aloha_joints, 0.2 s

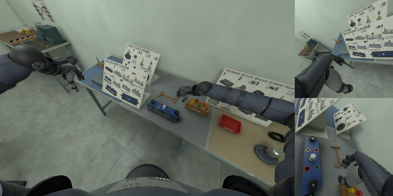R joints 72 57 -90 102 53 -45 40, 576 -241 141, 1 0 -100, 95 31 1, 29, tips 15 25 124, 24 68 125, 7 69 126, -10 41 66, -22 39 60. L joints 79 75 -66 116 65 -78 50, 518 359 333, 0 0 -100, -99 -17 0, 73, tips 15 -3 125, 24 -91 126, 6 -91 126, -10 -40 66, -21 -39 59. Torso joints 822. Base. Head 0 50. Camera 127 0 679, 64 0 -77, 0 -100 0
[1.372, 1.316, -1.160, 2.031, 1.133, -1.367, 0.881, 0.76, 0.015, -0.003, 0.125, 0.024, -0.091, 0.126, 0.006, -0.091, 0.126, -0.010, -0.040, 0.066, -0.021, -0.039, 0.059, 1.248, 0.993, -1.573, 1.772, 0.919, -0.792, 0.698, 0.30, 0.015, 0.025, 0.124, 0.024, 0.068, 0.125, 0.007, 0.069, 0.126, -0.010, 0.041, 0.066, -0.022, 0.039, 0.060, 0.822, 0.000, 0.000, 0.000, -0.001, 0.871]

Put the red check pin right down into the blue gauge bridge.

[1.372, 1.314, -1.160, 2.032, 1.132, -1.369, 0.882, 0.76, 0.015, -0.003, 0.125, 0.024, -0.092, 0.126, 0.006, -0.092, 0.126, -0.010, -0.040, 0.066, -0.021, -0.039, 0.059, 1.259, 1.061, -1.576, 1.672, 1.100, -0.699, 0.454, 0.31, 0.015, 0.025, 0.124, 0.024, 0.069, 0.125, 0.007, 0.069, 0.126, -0.010, 0.041, 0.066, -0.022, 0.039, 0.059, 0.822, 0.000, 0.000, 0.000, 0.000, 0.871]
